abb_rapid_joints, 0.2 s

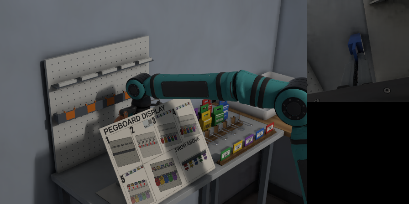R joints -23 14 88 0 78 -77, 733 291 916, 0 0 -100, -98 -18 0, 4. Camera -416 1041 1672, 75 -53 -40, -57 -82 0
MoveAbsJ [-23.4,13.5,87.9,0.1,78.5,-77.3], vmax, fine, tool0;
g_MoveTo 4.3;

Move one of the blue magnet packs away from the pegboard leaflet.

MoveAbsJ [-23.2,13.4,85.9,0.1,80.7,-77.5], vmax, fine, tool0;
g_MoveTo 0.0;
